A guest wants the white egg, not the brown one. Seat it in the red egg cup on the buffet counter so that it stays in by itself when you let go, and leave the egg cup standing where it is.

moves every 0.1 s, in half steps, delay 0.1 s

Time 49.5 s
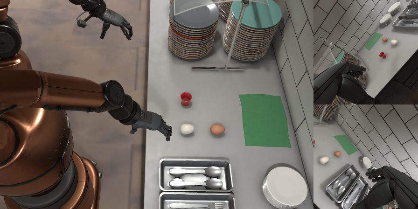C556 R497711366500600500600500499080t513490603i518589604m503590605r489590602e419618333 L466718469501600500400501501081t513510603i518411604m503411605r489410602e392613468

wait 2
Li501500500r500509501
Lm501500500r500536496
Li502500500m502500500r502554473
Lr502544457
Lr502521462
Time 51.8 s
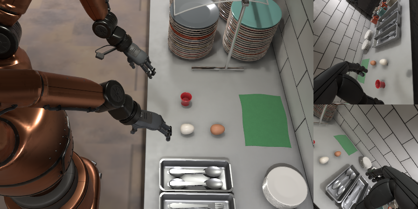C556 R497711366500600500600500499080t513490603i518589604m503590605r489590602e419618333 L492735441524596512421512560070t513502604i520419605m505419605r492466556e427627467

L546538448509536489500
L547540452511534489500
L545540453511534489500
L545542453509534489500
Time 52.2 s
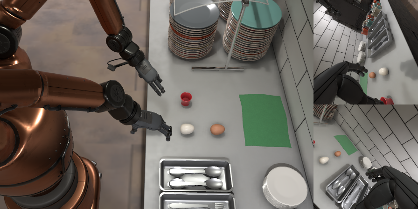C556 R497711366500600500600500499080t513490603i518589604m503590605r489590602e419618333 L501743431533594511438513578070t513502604i520419605m505419605r492466556e439638465

L545544455509534489500
L544548459511534489500
L542550461511534489500
L540548463509534491500
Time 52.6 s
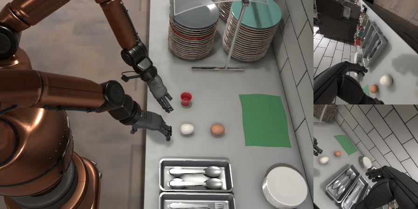C556 R497711366500600500600500499080t513490603i518589604m503590605r489590602e419618333 L513754420544589508465509593070t513502604i520419605m505419605r492466556e449651464

L539548469507530491500
L536550478507528489500e525564487
L530550480509528489500
L522544483509524491500
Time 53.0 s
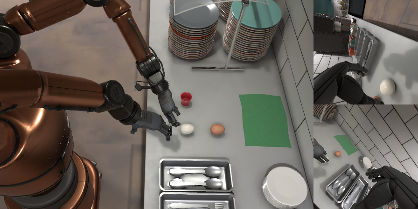C556 R497711366500600500600500499080t513490603i518589604m503590605r489590602e419618333 L522765413552585502488505599070t513502604i520419605m505419605r492466556e455668465

L513536492506518495500
L506520499504512498500
L502506500502504498500
R498498500
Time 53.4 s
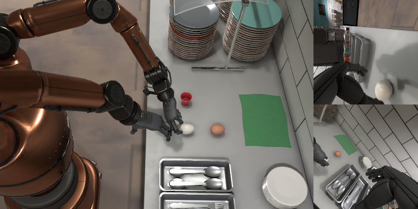C556 R497711366499600500600501499080t513490603i518589604m503590605r489590602e419618333 L525773410555583498503500600070t513502604i520419605m505419605r492466556e459674456

hold
Lt500497500i500502500m500502500
L506510501t500494500i500505500m500505500
L514526500t500494500
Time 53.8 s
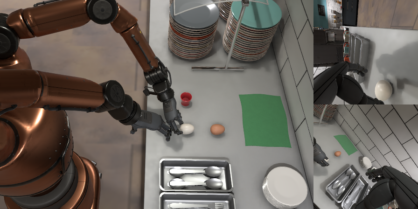C556 R497711366500600500600500499080t513490603i518589604m503590605r489590602e419618333 L525773410556583499503500600069t513501604i520420605m505420605r492466556e459674457

L520538500t500494500i500505500m500505500
L526542499t500494500i500507500m500507500
L522534499500502500500t500487500i500512500m500512500
L514524498t500488500i500512500m500512500
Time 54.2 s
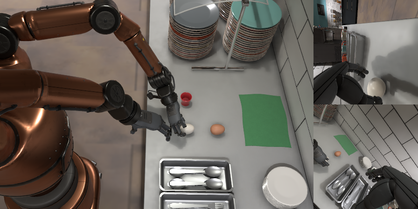C556 R497711366500600500600500499080t513490603i518589604m503590605r489590602e419618333 L530780410556583498503500600055t513494604i520426605m505426605r492466556e461682452

L508512499t500489500i500512500m500512500
Lt500501500i500501500m500501500
Lt500496499i500500499m500501499r500500499
Lt501490498i499501499m500503498r500500497
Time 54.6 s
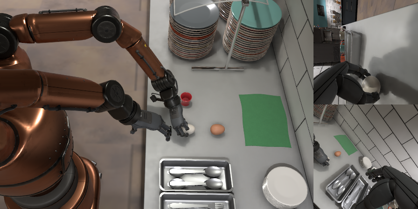C556 R497711366500600500600500499080t513490603i518589604m503590605r489590602e419618333 L532783410556583498504500600037t513486605i520438606m505437606r492466556e462686449

Lt501488498i499505499m500505498
hold
Lt501488498i500507499m500507499r500500498
Lr500500498
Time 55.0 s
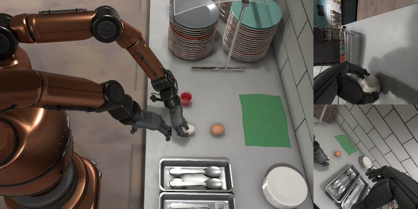C556 R497711366500600500600500499080t513490603i518589604m503590605r489590602e419618333 L532784410556583498504500600036t513485604i520437605m505436605r492466553e462686449

Lm500507499r500500498
L500492500496496502500r500500498
L500482502493494505500
L502476504487490510500r500500498
L502476504482484514500
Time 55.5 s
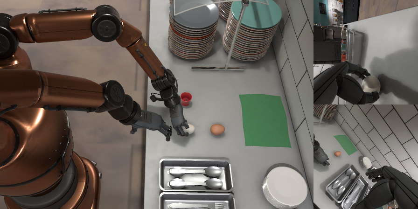C556 R497711366499600500600501499080t513490603i518589604m503590605r489590602e419618333 L532782410554584497501503600035t513485604i520438605m505437605r492466550e462685450

L502474504478480517500
L501474508478480517500r500499498
L501472510476478517500
L501474510476478519500
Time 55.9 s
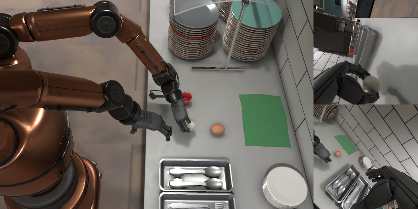C556 R497711366499600500600501499080t513490603i518589604m503590605r489590602e419618333 L532777411545589490487517598035t513485604i520438605m505437605r492466548e461683452

L503474512476478519500
L504476514476480519500
L502478516476480519500
L502478518476478517500
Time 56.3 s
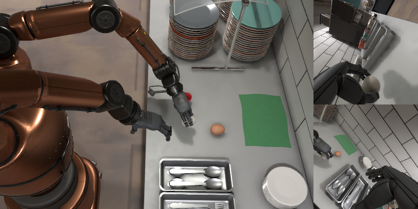C556 R497711366500600500600500499080t513490603i518589604m503590605r489590602e419618333 L532771413534592480468532589035t513485604i520438605m505437605r492465547e460681455

L500480520476478517500
L503482522476478519500e491500527
L503482522476478519500
L503484524476478519500
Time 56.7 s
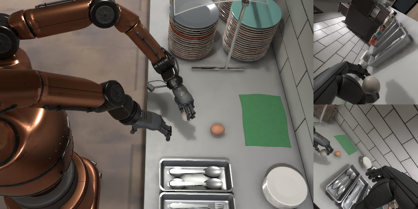C556 R497711366500600500600500499080t513490603i518589604m503590605r489590602e419618333 L532767417526591468448541575035t513485604i520438605m505437605r492465547e459680460

L501488524476478517500
L501490526476478517500
L501490526476480519500
L503490528476480519500
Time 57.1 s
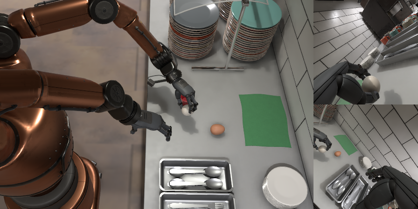C556 R497711366500600500600500499080t513490603i518589604m503590605r489590602e419618333 L533764422520587455431545557035t513485604i520438605m505437605r492465547e457681465

L503494528476478519500
L501496528476478517500
L501498528476478517500
L501498526476478519500
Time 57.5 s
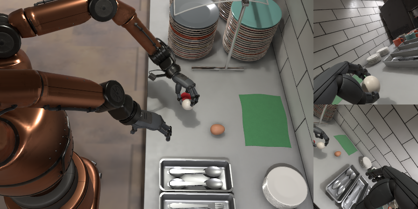C556 R497711366500600500600500499080t513490603i518589604m503590605r489590602e419618333 L533763428516580442417543537035t513485604i520438605m505437605r492465547e456682469

L501498528476478519500
L501500528476478519500
L501502528476478519500
L501502526476478517500
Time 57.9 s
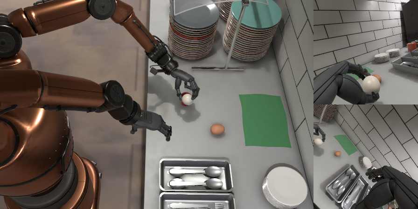C556 R497711366500600500600500499080t513490603i518589604m503590605r489590602e419618333 L533762434516571431407535514035t513485604i520438605m505437605r492465547e454684473

L499506526476478517500
L499506526476480519500
L499508526476478519500
L499508526476478519500
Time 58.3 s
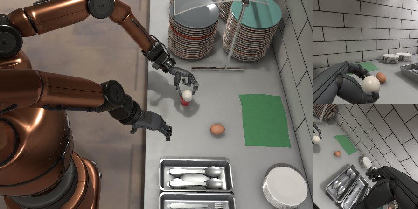C556 R497711366500600500600500499080t513490603i518589604m503590605r489590602e419618333 L534763439519559421403522493035t513485604i520438605m505437605r492465547e452686476

L501508524478480517500
L501508522480482514500
L500506516483484512500
L499506512487488510500
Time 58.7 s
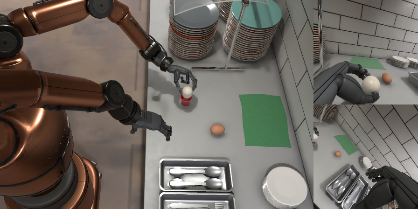C556 R497711366500600500600500499080t513490603i518589604m503590605r489590602e419618333 L534765445525547415403507476035t513485604i520438605m505437605r492465547e451688478

L499502508493494507500
hold
hold
L500508502
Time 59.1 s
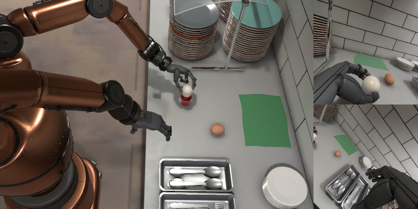C556 R497711366500600500600500499080t513490603i518589604m503590605r489590602e419618333 L534765446527543414405500470035t513485604i520438605m505437605r492465547e450689479

L500518504502500498500
L500524504
L500524502502500498500
L500520502
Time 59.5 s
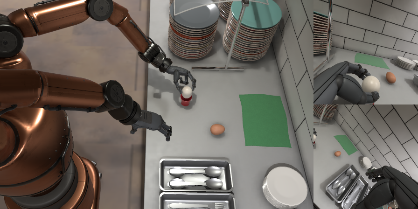C556 R497711366500600500600500499080t513490603i518589604m503590605r489590602e419618333 L534769447527544414405501470035t513485604i520438605m505437605r492465547e450692479

L500516502
L498512500
L498508498
L500502500
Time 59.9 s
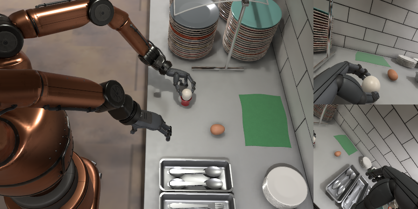C556 R497711366500600500600500499080t513490603i518589604m503590605r489590602e419618333 L534773447527544415404502471035t513485604i520438605m505437605r492465547e450696478

hold
hold
Lt500494499i499503500m500503499r500499500
Lt500499500i500501500m500501500r500500501
Lt500502500i500498500m500498500r500501500
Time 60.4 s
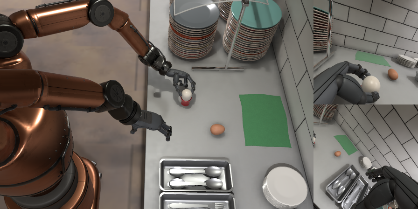C556 R497711366500600500600500499080t513490603i518589604m503590605r489590602e419618333 L534773447527544415404502470036t513485604i520438605m505436605r492464547e450697478

Lt500504500i500496500m500496500r500501500
Lt500510500i500488500m500489500r500501502
Lt500512500i500487500m500487500r500501504
Lm500491500r500501505
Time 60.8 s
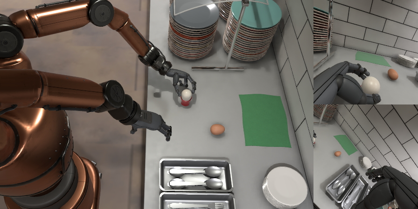C556 R497711366500600500600500499080t513490603i518589604m503590605r489590602e419618333 L534773447527544415404502470050t513492604i520430605m505429605r492466548e450697478

Lr500501505
Lr500500504
hold
L498492504
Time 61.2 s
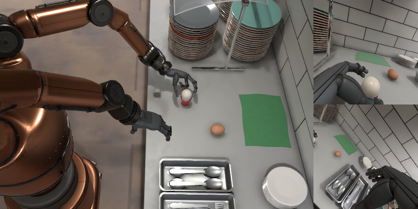C556 R497711366500600500600500499080t513490603i518589604m503590605r489590602e419618333 L534773447527544415404502470064t513499604i520423605m505423605r492467554e450696478

L495480511r500500501
L488464521
L481448530
L474432539
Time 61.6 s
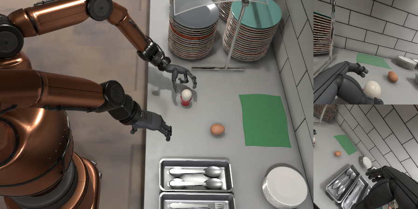C556 R497711366499600500600501499080t513490603i518589604m503590605r489590602e419618333 L533768451528544415405502470064t513499604i520423605m505423605r492467555e450692480

L465422544
L462428541
L467446532
L480466518
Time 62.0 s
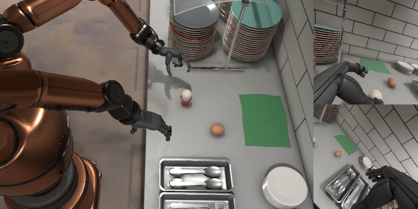C556 R497711366500600500600500499080t513490603i518589604m503590605r489590602e419618333 L525753459528545415405502470064t513499604i520423605m505423605r492467555e444676486

L493484507
hold
L500500500
hold
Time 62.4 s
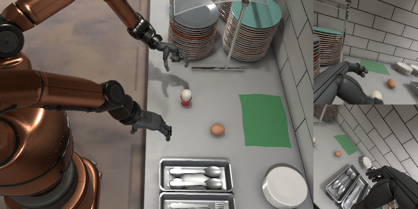C556 R497711366499600500600501499080t513490603i518589604m503590605r489590602e419618333 L524750461527544415405502470064t513499604i520423605m505423605r492467555e442671488

hold
hold
hold
hold
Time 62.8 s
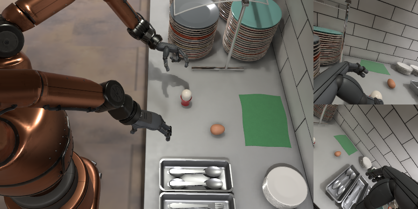C556 R497711366500600500600500499080t513490603i518589604m503590605r489590602e419618333 L524750461527544415405502470064t513499604i520423605m505423605r492467555e442671488

hold
hold
hold
hold
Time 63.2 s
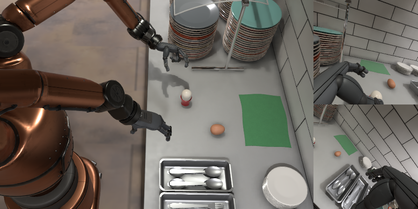C556 R497711366500600500600500499080t513490603i518589604m503590605r489590602e419618333 L524750461527544415405502470064t513499604i520423605m505423605r492467555e442671488

done
